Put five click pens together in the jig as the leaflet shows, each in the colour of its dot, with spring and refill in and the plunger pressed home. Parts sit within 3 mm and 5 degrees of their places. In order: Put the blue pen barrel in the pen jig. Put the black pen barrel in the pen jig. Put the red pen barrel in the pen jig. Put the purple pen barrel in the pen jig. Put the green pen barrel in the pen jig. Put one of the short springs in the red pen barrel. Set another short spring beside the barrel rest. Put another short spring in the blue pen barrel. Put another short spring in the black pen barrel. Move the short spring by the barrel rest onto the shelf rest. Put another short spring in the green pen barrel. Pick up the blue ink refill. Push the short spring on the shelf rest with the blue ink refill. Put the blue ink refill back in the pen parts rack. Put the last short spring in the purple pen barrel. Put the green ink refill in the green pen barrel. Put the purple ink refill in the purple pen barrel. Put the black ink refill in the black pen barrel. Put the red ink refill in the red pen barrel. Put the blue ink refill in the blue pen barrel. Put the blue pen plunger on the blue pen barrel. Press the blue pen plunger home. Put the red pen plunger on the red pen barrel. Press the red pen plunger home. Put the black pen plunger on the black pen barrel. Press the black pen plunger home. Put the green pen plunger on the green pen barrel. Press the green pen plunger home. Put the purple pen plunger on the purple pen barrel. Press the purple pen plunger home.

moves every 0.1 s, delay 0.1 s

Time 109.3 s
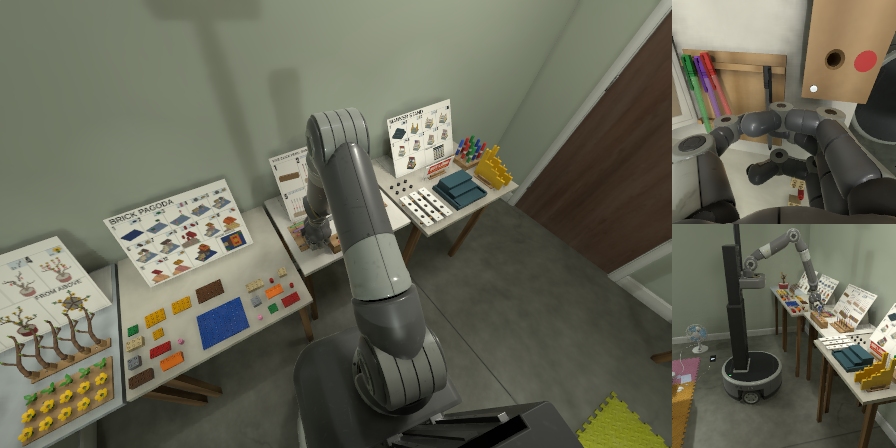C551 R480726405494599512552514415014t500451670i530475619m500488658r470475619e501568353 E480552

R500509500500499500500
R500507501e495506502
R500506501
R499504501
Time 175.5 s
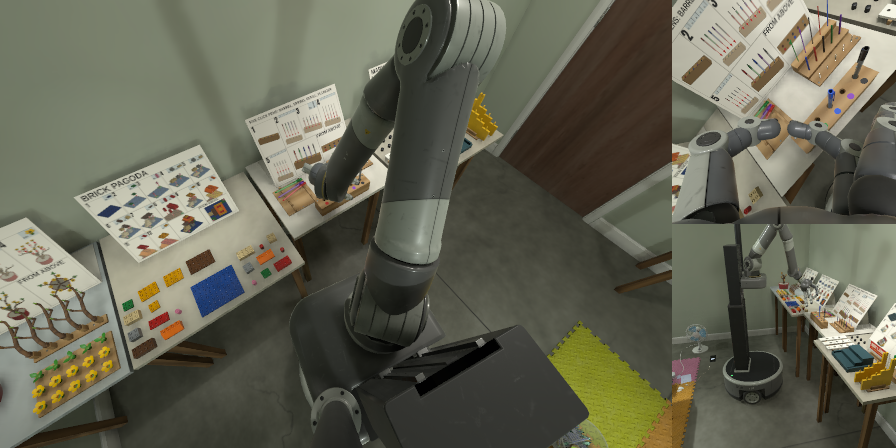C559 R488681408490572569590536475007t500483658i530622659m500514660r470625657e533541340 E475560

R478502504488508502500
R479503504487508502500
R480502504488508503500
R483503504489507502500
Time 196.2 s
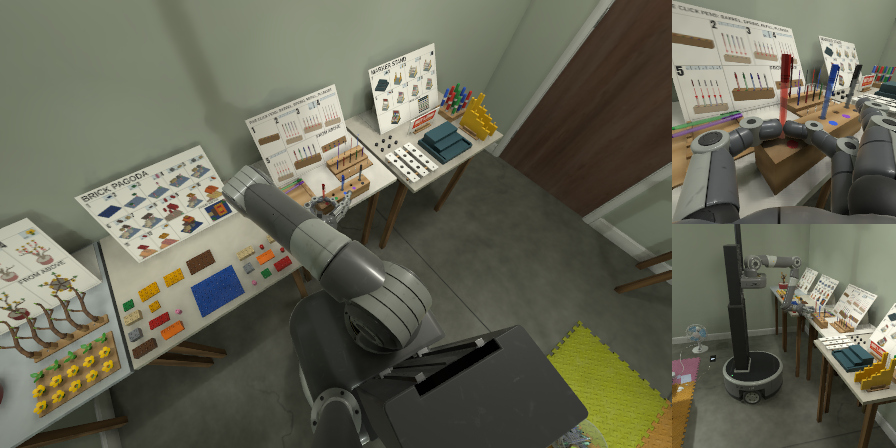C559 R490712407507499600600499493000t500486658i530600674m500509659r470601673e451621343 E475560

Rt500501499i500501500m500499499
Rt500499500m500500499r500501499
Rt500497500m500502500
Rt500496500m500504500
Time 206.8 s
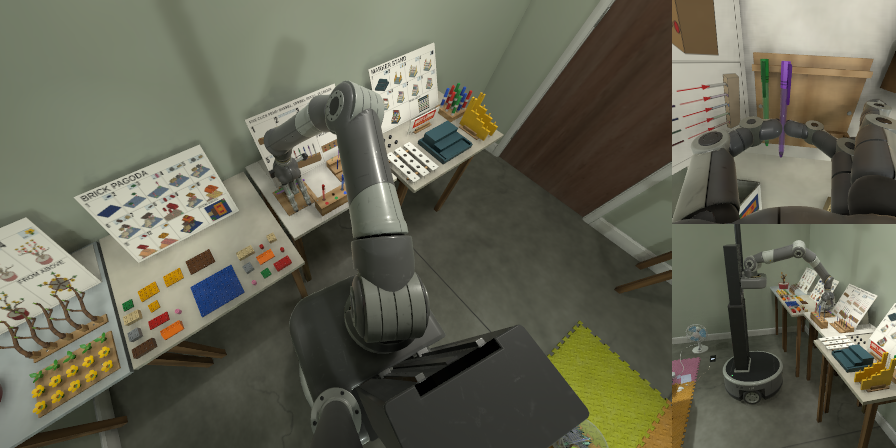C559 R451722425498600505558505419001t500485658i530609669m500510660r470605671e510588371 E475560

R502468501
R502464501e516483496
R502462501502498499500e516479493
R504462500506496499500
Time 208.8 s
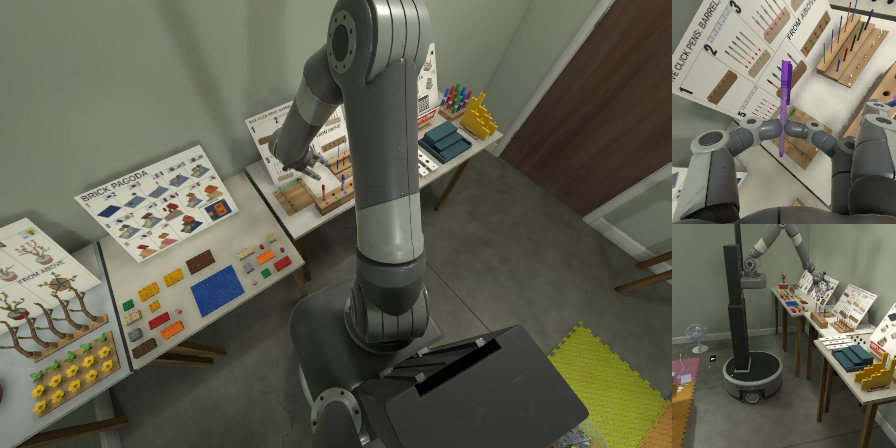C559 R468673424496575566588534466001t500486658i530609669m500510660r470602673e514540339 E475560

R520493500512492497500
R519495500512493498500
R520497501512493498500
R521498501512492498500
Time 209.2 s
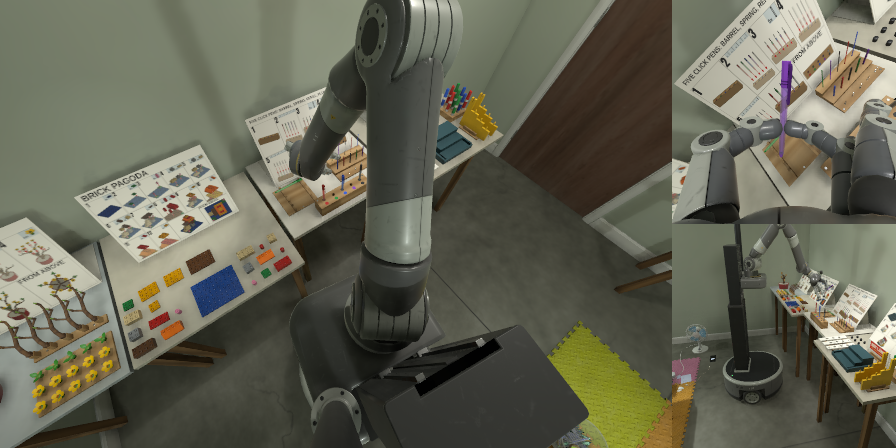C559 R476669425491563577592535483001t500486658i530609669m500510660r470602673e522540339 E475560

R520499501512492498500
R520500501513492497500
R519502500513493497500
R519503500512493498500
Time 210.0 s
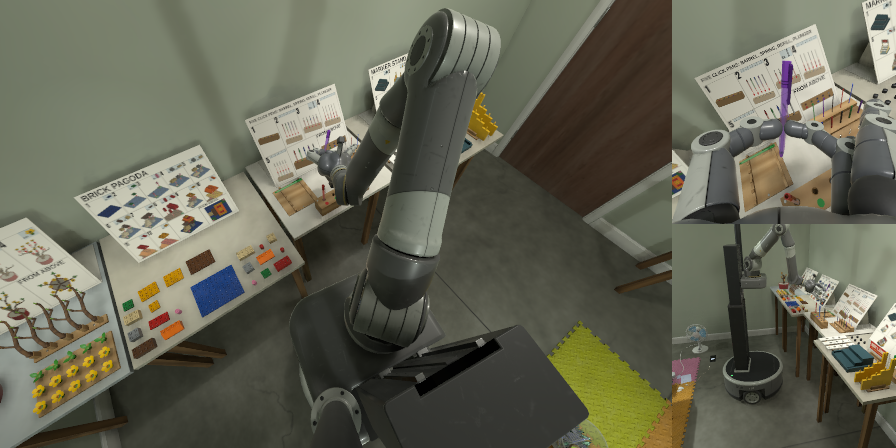C559 R492668425474534590595528517001t500486658i530609669m500510660r470602673e542552349 E475560

R522505501512492498500
R523505502512492497500t500504497m500497499r500499500
R523506501512493497500
R523507501512492498500
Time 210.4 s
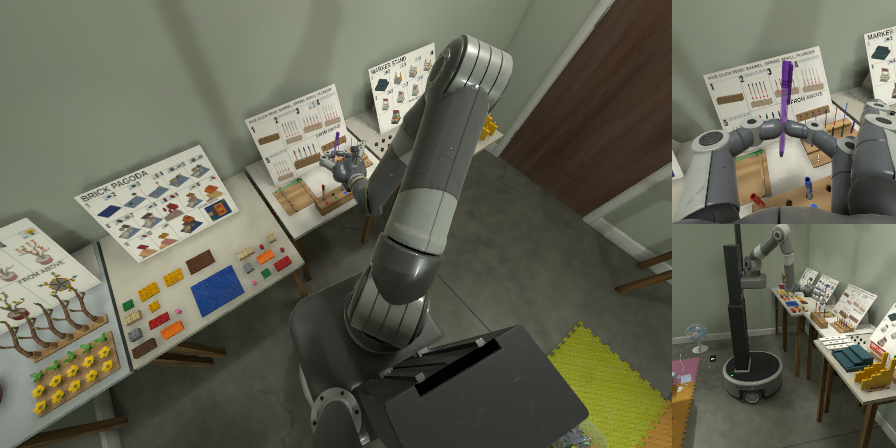C559 R501669426464518592593519532001t500486658i530609669m500510661r470601673e553562353 E475560

R523507501512492498500
R523508500512493498500
R523513499512493498500
R523520498511493498500e520536507
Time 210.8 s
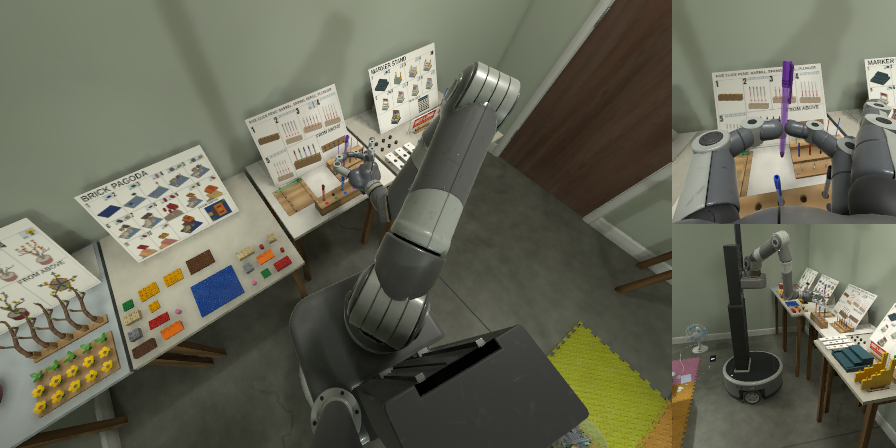C559 R511671426454503589589509545001t500487657i530609669m500511661r470601673e564573356 E475560

R520527497508495498500e516539508
R514532497505497499500e513540508
R508534499503498500500e509539507
R504534500e505536506
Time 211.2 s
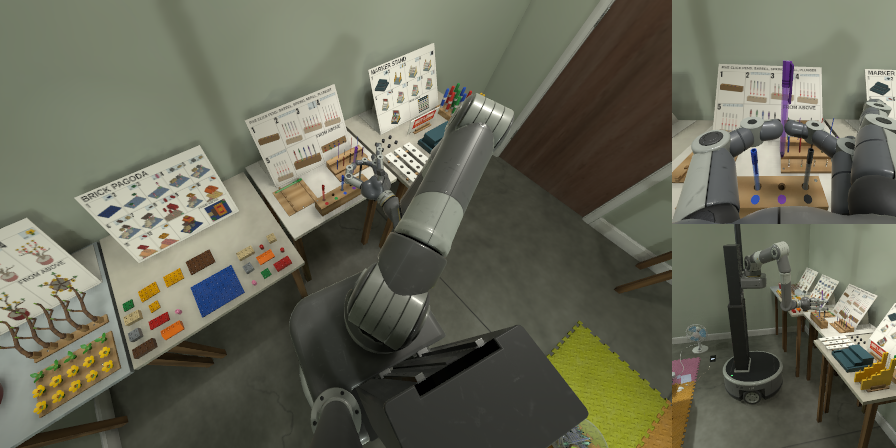C559 R519683425447493585585500553001t500487657i530609669m500511661r470601673e571590359 E475560

R500529502
R497523504t500502498m500495497r500499501
R496517504
R497512503
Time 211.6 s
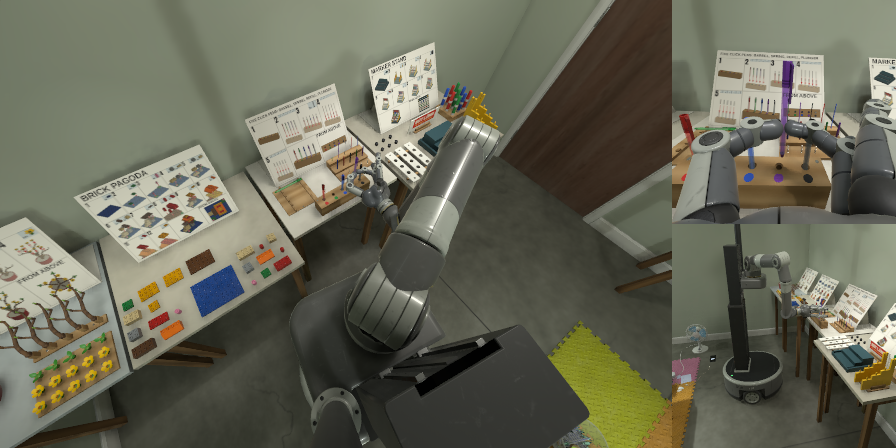C559 R520695425446492584584500554001t500487657i530609669m500511661r470601673e573603361 E475560

R498506501
R499502500
hold
hold
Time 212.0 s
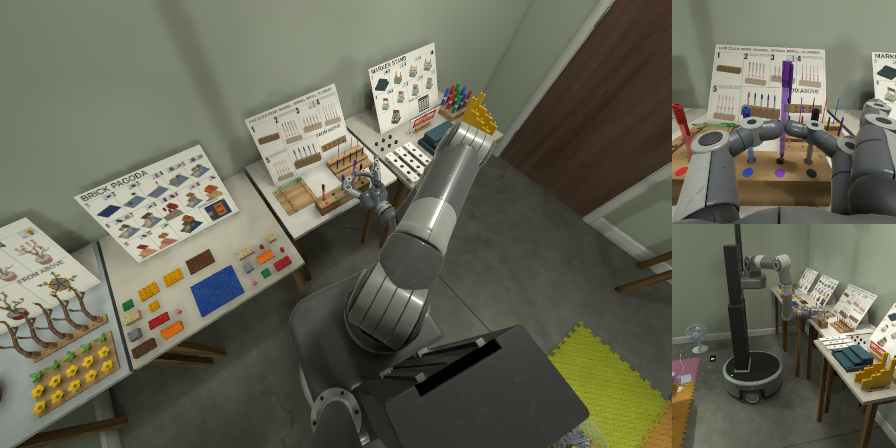C559 R519698426447492584584500553001t500486657i530609669m500510661r470600674e572606362 E475560

hold
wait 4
R498502501501500500500
R497504501
R497506501501500500500
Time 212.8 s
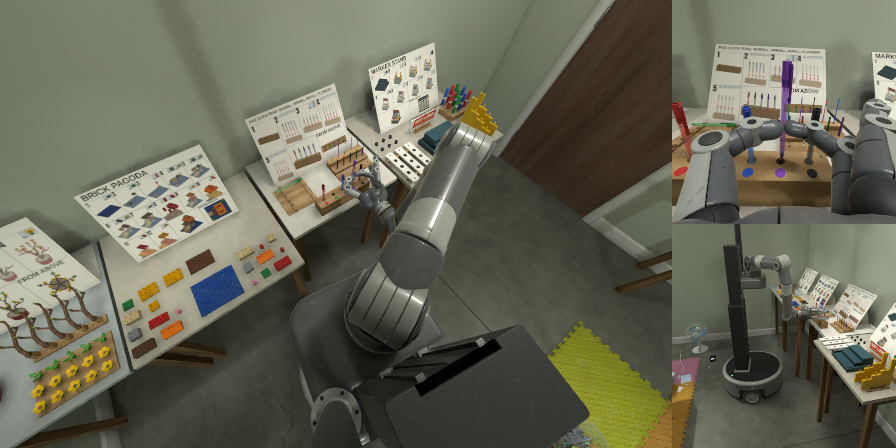C559 R518699426447492584585499553001t500486657i530609669m500510661r470600674e572607362 E475560

R498507500
R499507500
R499507501
R499507501
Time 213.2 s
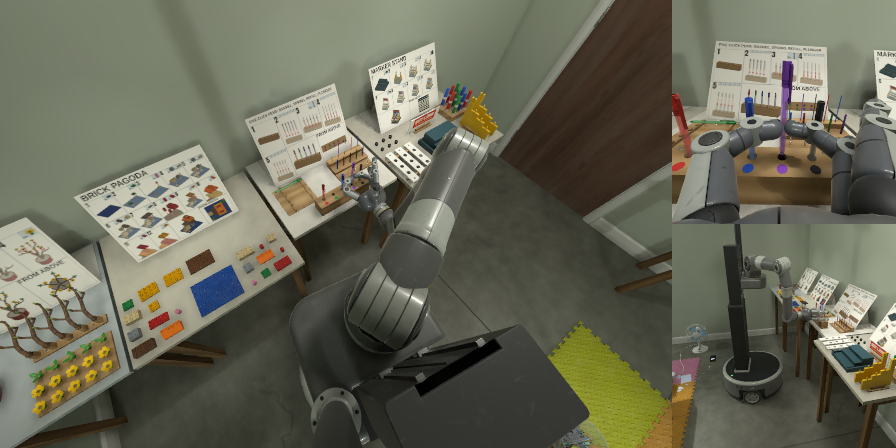C559 R517702427447491584585499553001t500486657i530609669m500510661r470600674e572610362 E475560

R500507500
R500507500
R500507500
R500505500
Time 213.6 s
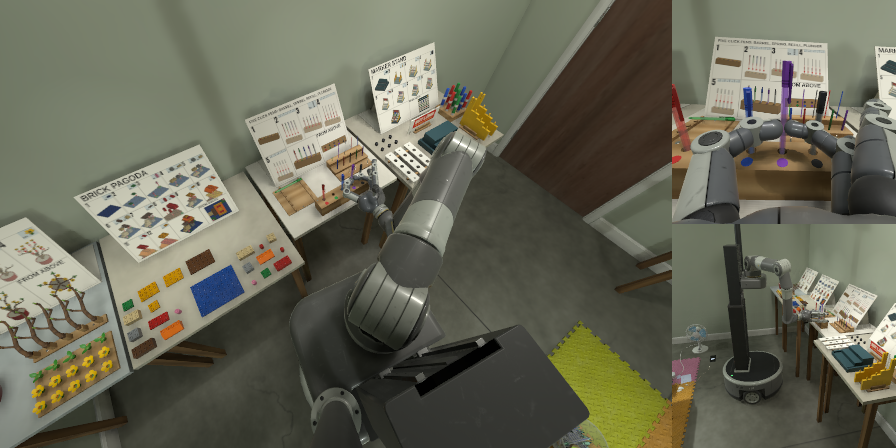C559 R517705427447491584585499553001t500486657i530609669m500510661r470600674e572613363 E475560

R500504500
R499503500
Rt500502500m500495497
hold
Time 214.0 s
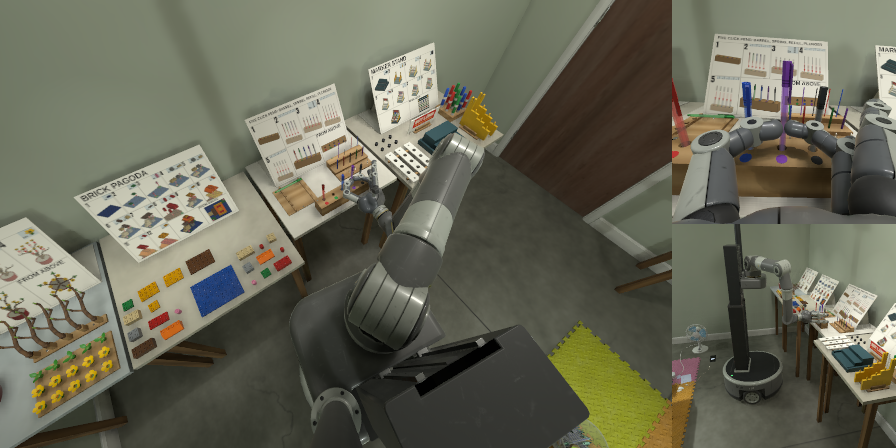C559 R517706427447491584585498553001t500486656i530609669m500510661r470601674e572615363 E475560

R499501500500500501500
Re497503502
R499501500t500502499i500501499m500498499r500499500
Rt500500499i500501500m500500501r500500501
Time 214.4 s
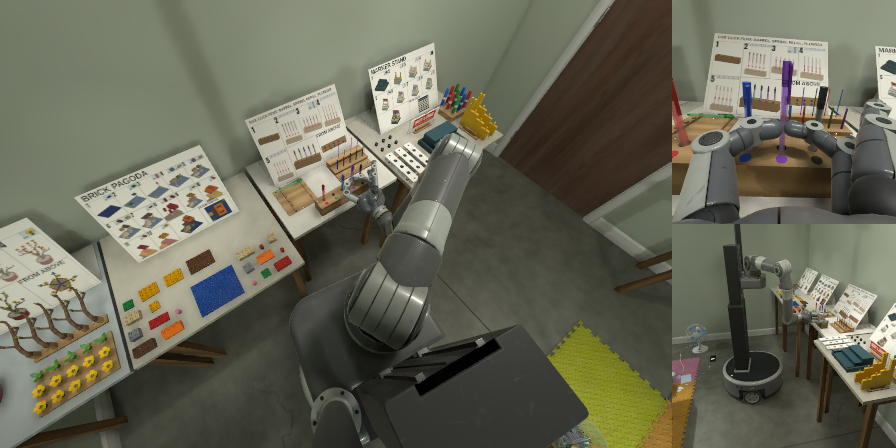C559 R517707427447491584585497553001t500486658i530609669m500510660r470601673e571616363 E475560

Rt500498500m500502500r500499500
Rt500497500i500501499m500503500r500499501
Rt500497500m500503500r500500499
Rt500499500i500498501r500499501
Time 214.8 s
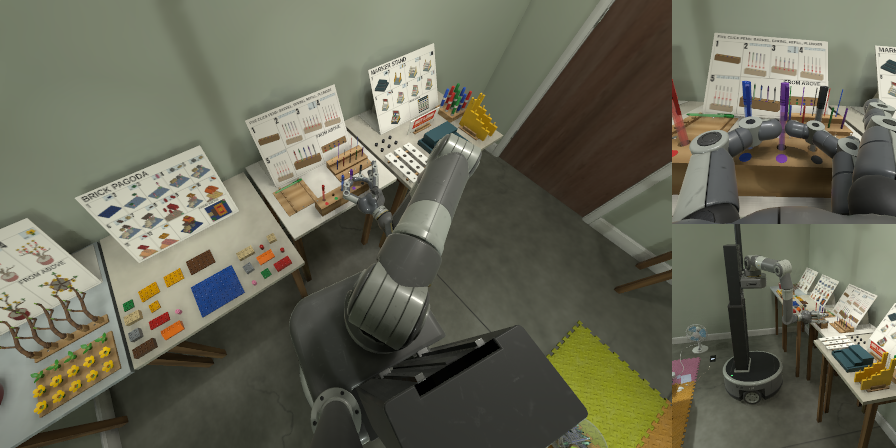C559 R517707427447491584585497553003t500485657i530609669m500511661r470602673e571616363 E475560

Rr500497501
Ri500498502m500501500r500496502
hold
Rr500497502
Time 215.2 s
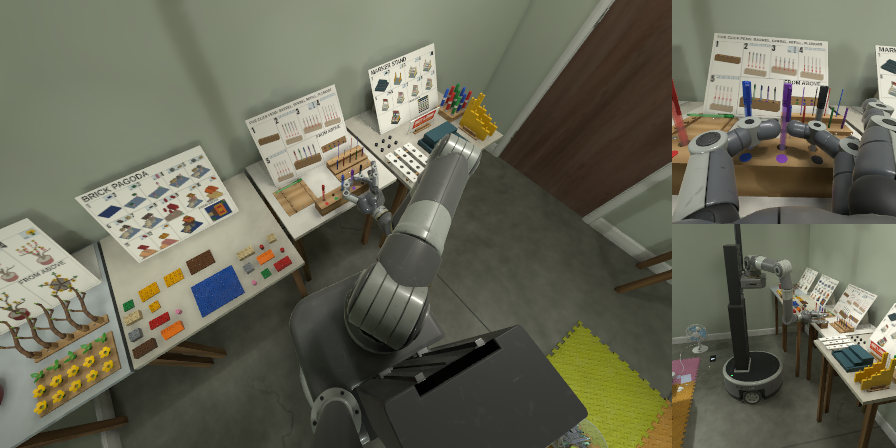C559 R517707427447491584585498553006t500484657i530608670m500513661r470602673e571616363 E475560

Ri500502499r500497502
hold
Rr500496502
R502496496
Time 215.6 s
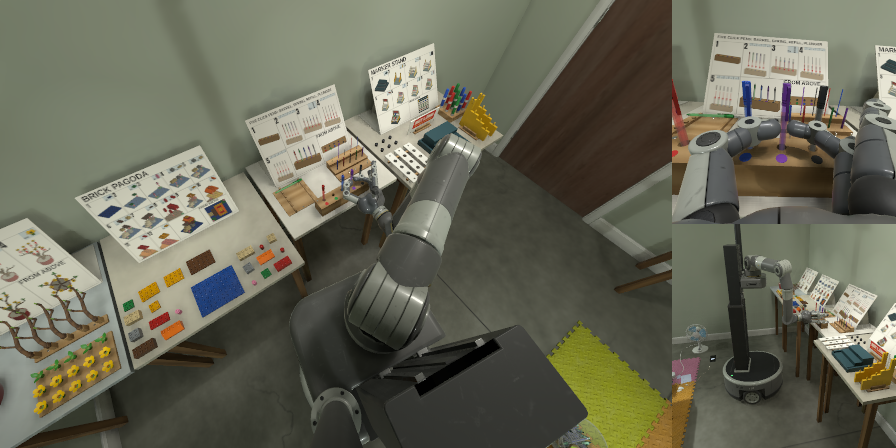C559 R517707427447491584585498553006t500484657i530609670m500514661r470602673e571616363 E475560

R507487488r500496502
R509474484
R506462488501499500500i500508494m500501499r500512493
R501456494i500507495r500516490e501458493
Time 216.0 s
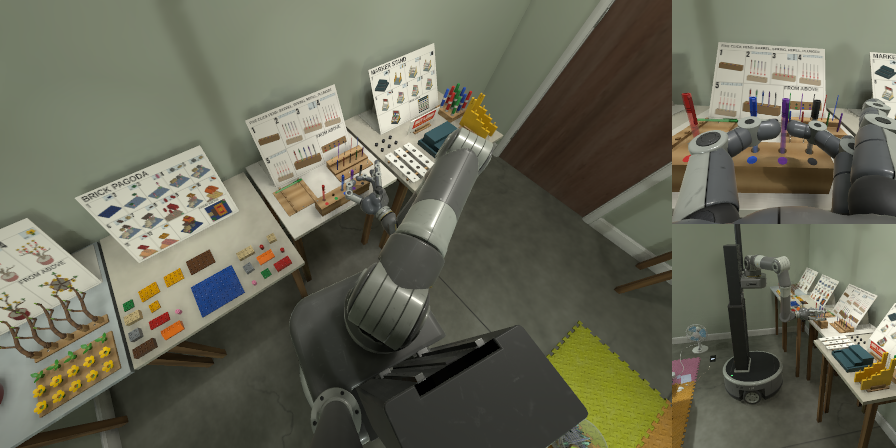C559 R520699422447491584585498553006t500484657i530609670m500514661r470599675e574610361 E475560

R498455497499501501500i500513490r500520486e496453492
R492457498495504502500r500515489e491450491
R483460500491506503500i500509492r500510492e484448491
R476468502488507503500r500506496
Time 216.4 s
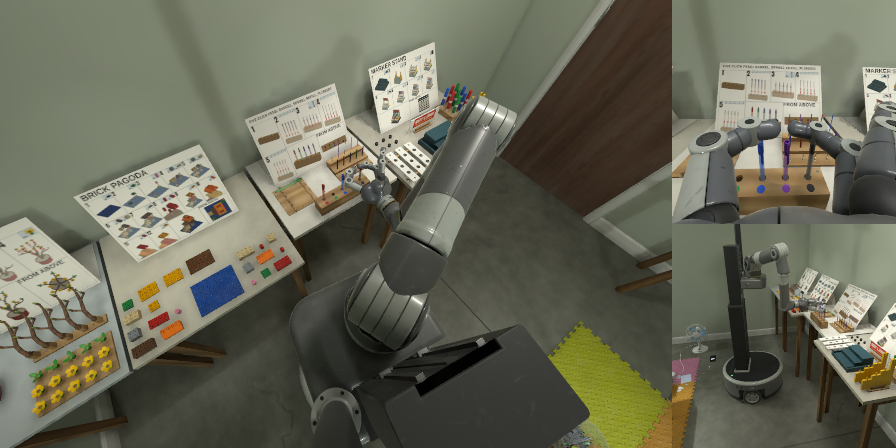C559 R518679421450495587587502550007t500484657i530620661m500515660r470621660e572588358 E475560

R475479501487508503500i500504496
R477486500487509504500i500505496
R479491500487509504500i500503497
R480493500486508503500i500504496r500501499
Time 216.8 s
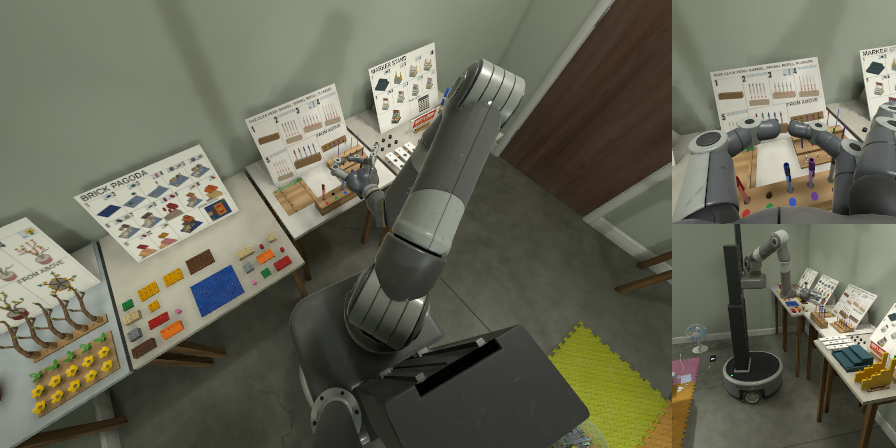C559 R508671421461511592592516537007t500484657i530623659m500515660r470624658e563570354 E475560

R479494501486508502500i500502498
R479494501487509502500
R477495500487509503500
R476496501486508503500
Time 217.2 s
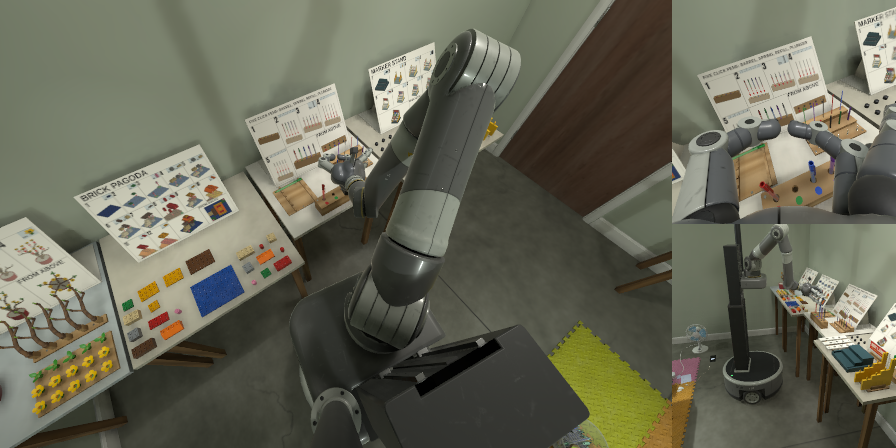C559 R500669422472528592594526520007t500484657i530625656m500515660r470623658e552558351 E475560

R477495503486508503500
R477495504486509503500
R476495505486509502500
R476495504486509502500
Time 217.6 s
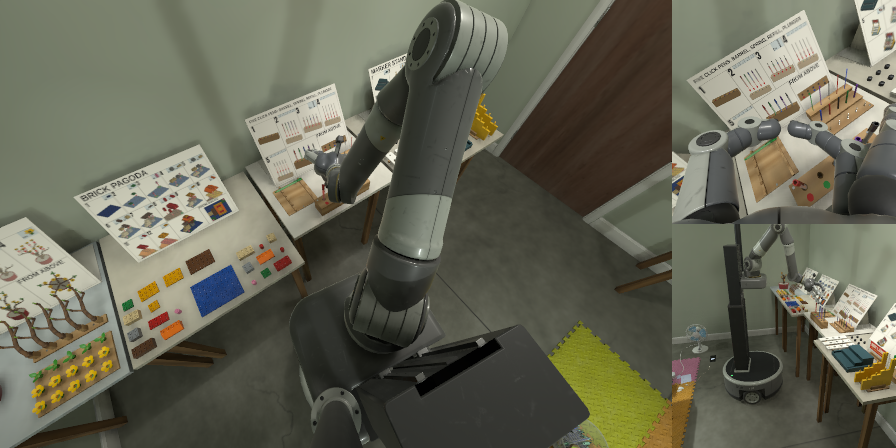C559 R490668423482546587594534502007t500484657i530625656m500515660r470623658e540547345 E475560

R477496504486509503500
R477498503486508503500
R477500504486508502500
R477503504486508503500
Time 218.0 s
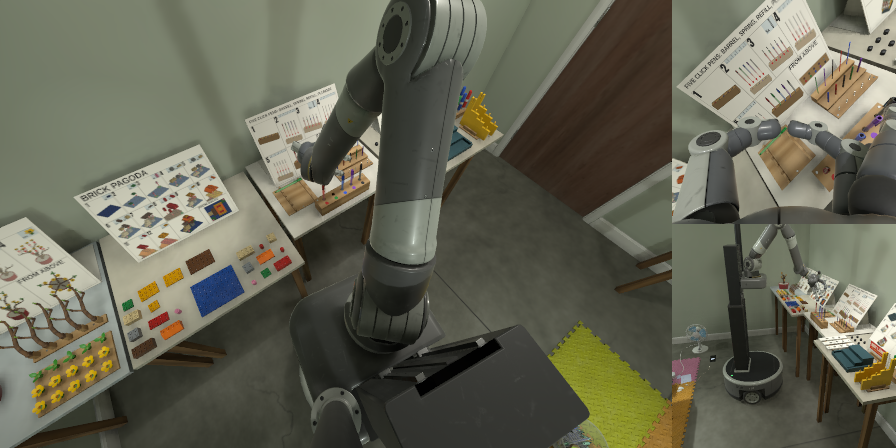C559 R481668424490560579592536485007t500484657i530625656m500515660r470623658e528540339 E475560

R477507503486508503500
R480509503486508502500
R482509503487508502500
R482509503488508503500
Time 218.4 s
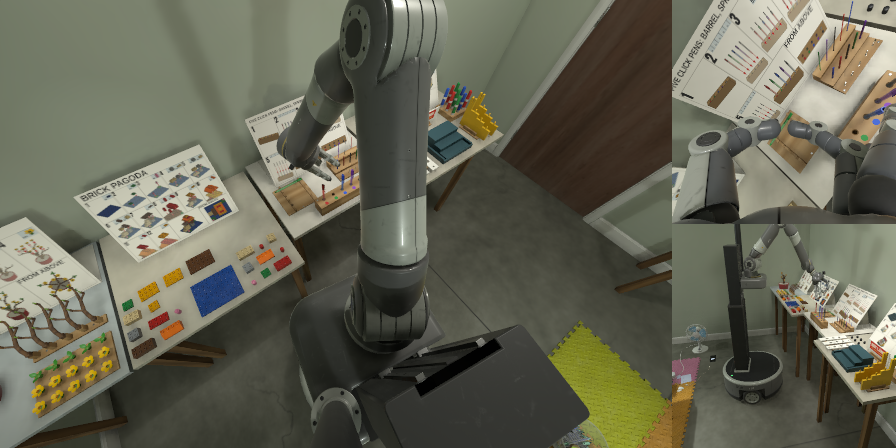C559 R470671425496577564587534464007t500484657i530625656m500515660r470623658e516539337 E475560

R484510504489507503500e488508510
R486511504489507502500e499512516
R487513504488507502500e506517521
R486515503486508503500
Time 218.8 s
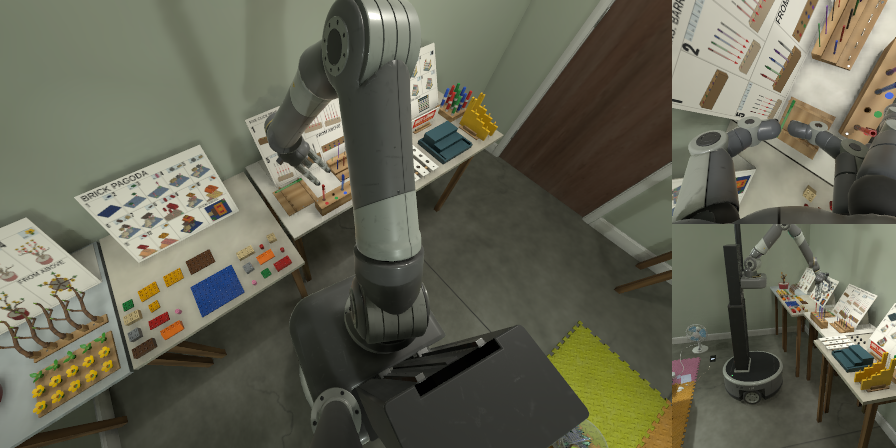C559 R463677426500586551580530449007t500484657i530625656m500515660r470623658e511543341 E475560

R486517505486509504500
R487518506486508503500
R488522506486508503500
R489526506486509504500
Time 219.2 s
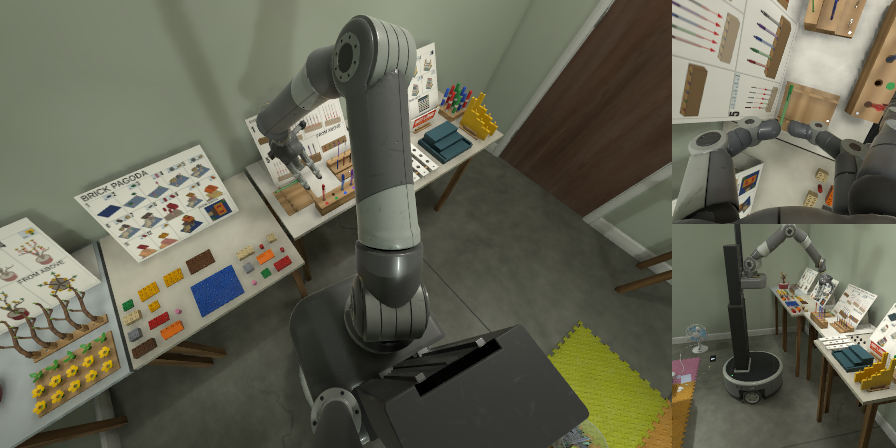C559 R457684427501595531572521434007t500484657i530625656m500515660r470623658e514553352 E475560

R491534507487508504500
R491540508489507503500
R492544508491506502500
R492544508492505502500
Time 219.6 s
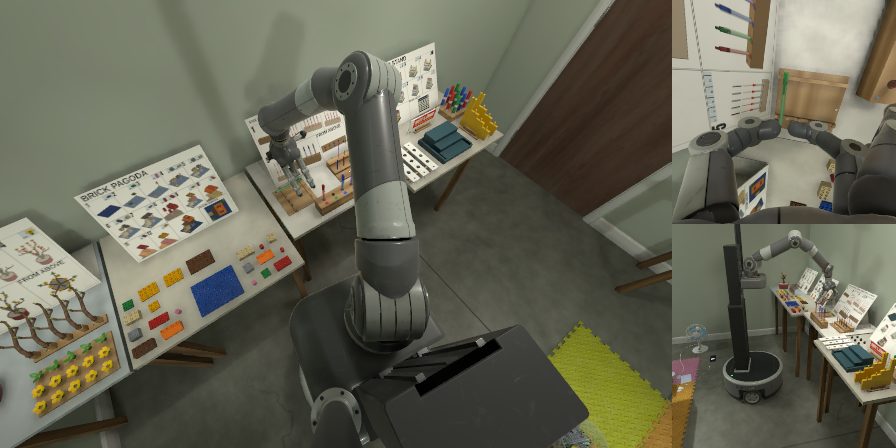C559 R453700430499599513562510422007t500484657i530625656m500515660r470623658e514571364 E475560

R495540506495503502500
R498535504
R499529502500501501500
R499525501
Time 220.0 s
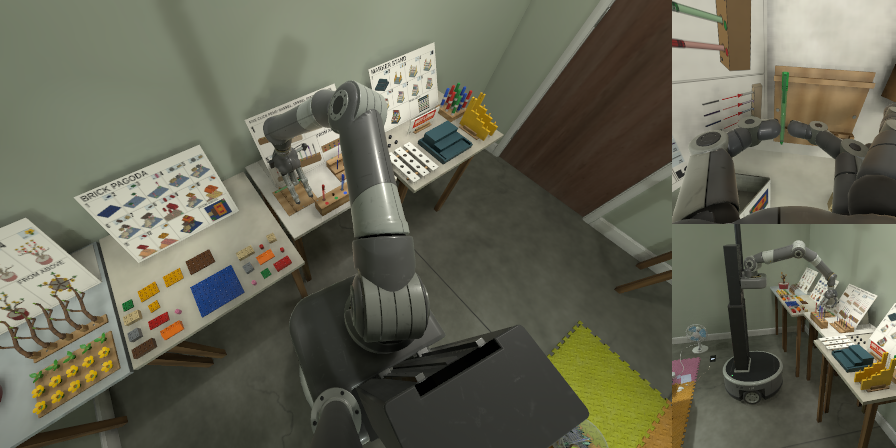C559 R451717432498600506559506419007t500484657i530625656m500515660r470623658e511589371 E475560

R500516501
R501506501
hold
hold
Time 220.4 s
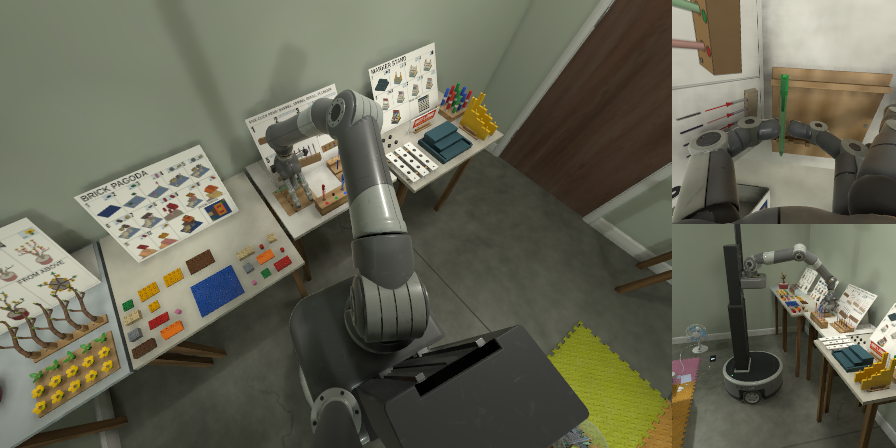C559 R451723432497600506558506419007t500484657i530625656m500515660r470623658e510594372 E475560

R500500500
hold
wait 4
R500502500
R499504501500499499500
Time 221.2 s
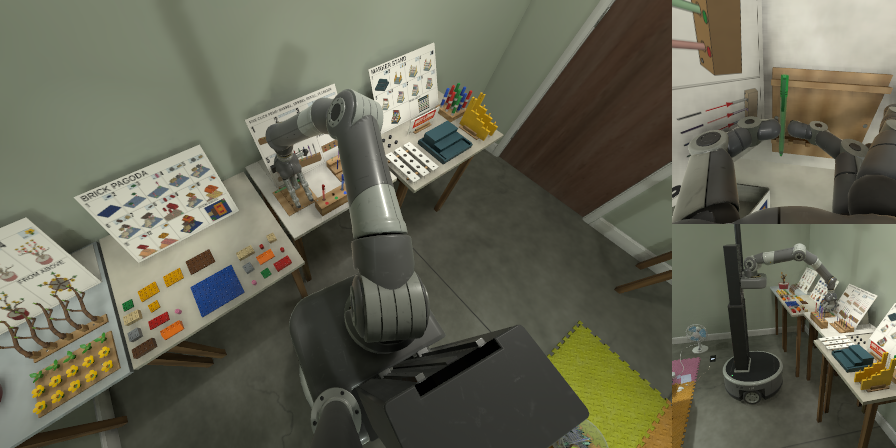C559 R451723432497600506558506419007t500484657i530625656m500515660r470623658e510594372 E475560

R499506501
R499506500
R500506499
R500504499t500499501
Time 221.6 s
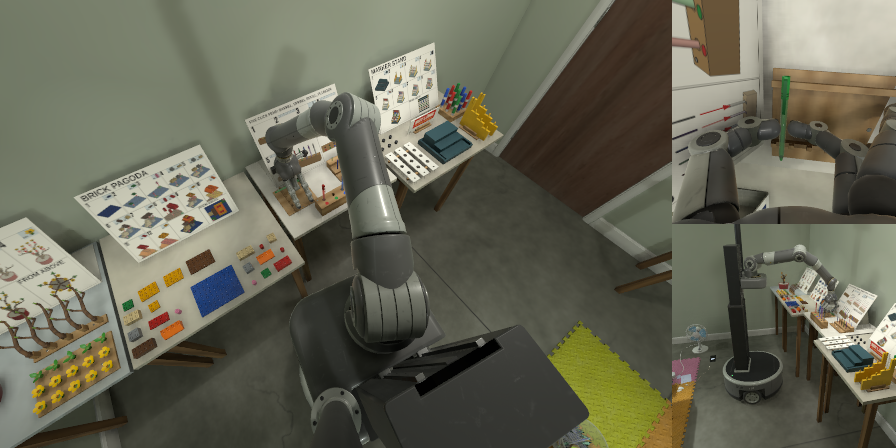C559 R451725433498600506559506420007t500484657i530625656m500515660r470623658e509596373 E475560

R499504499
R499503500
R499502500
R500501500500500500500
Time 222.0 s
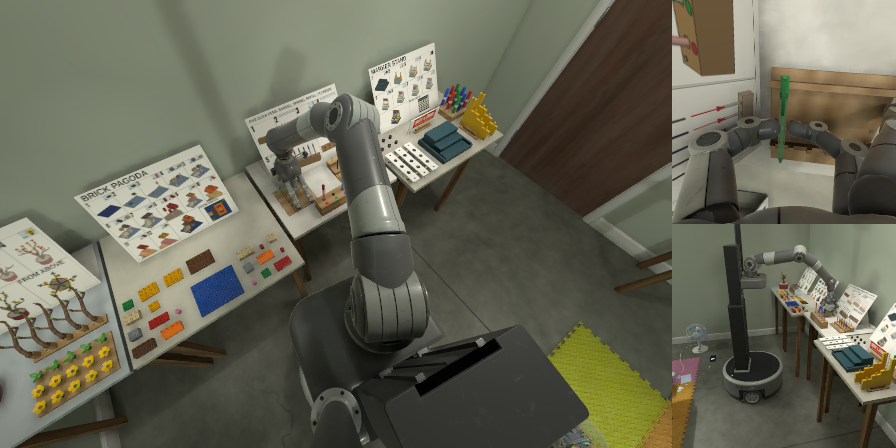C559 R450727433498600506559506420008t500483658i530625656m500515660r470623658e509597373 E475560

hold
hold
Rt500504500m500496500
Rt500505500m500495500
Rt500505500m500495500
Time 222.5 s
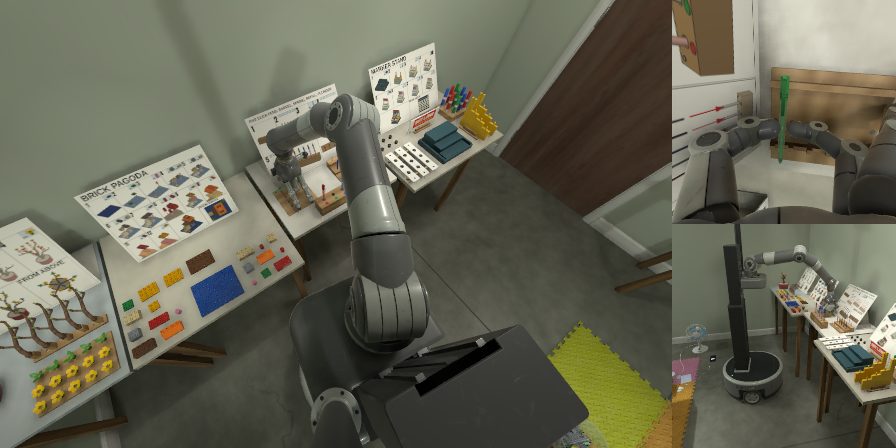C559 R450727433497600506559507420007t500484658i530625656m500514660r470623658e509597373 E475560

R500501500t500505500m500495500
Rt500500499i500499501m500498499
Rt500502497i500495504m500495497r500499501
Ri500493506r500495505
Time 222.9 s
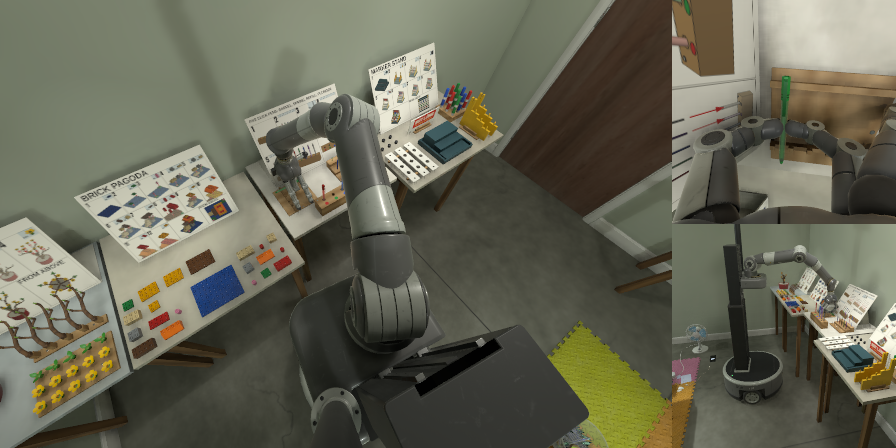C559 R450727433498600506559506420001t500487659i530625657m500511661r470623658e509597373 E475560

Rt500504497i500493506m500495497r500492507
Rt500504498i500492506r500491507
Ri500492506
Ri500492506r500492506
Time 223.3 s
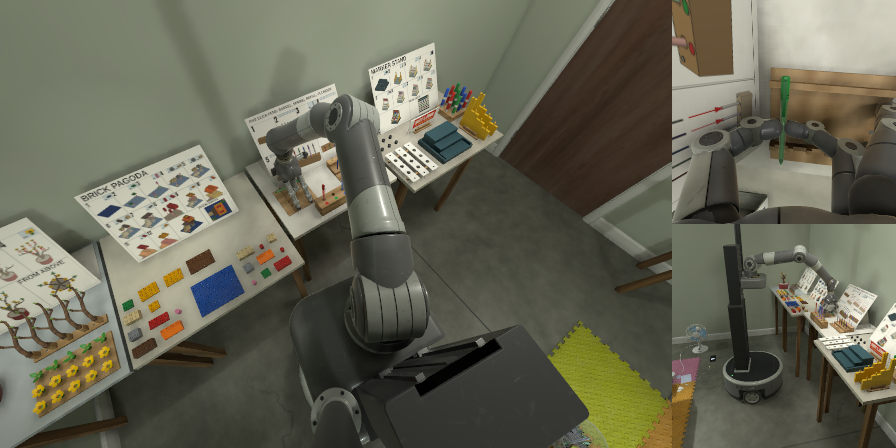C559 R451727432498600506559506420001t500486658i530618662m500511660r470619662e509597373 E475560

Ri500492505r500492506
Ri500492505r500492506
R500502501i500492505
R500502501i500492505r500496503
